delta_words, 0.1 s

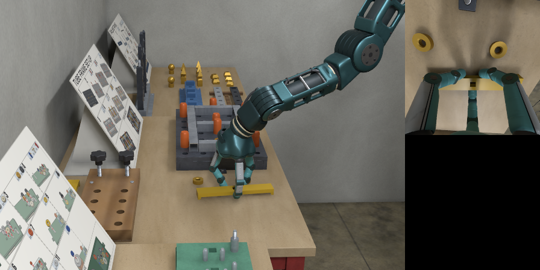R 87 623 1195, 0 100 0, 93 0 -36, 35, tips 0 -24 152, 20 12 152, -26 15 153. Base. Camera 599, 0 37 93, 100 -1 0

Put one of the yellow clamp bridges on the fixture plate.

R up 1 tipaway 0 close 17t500507497i490494495m514492494 B500500500
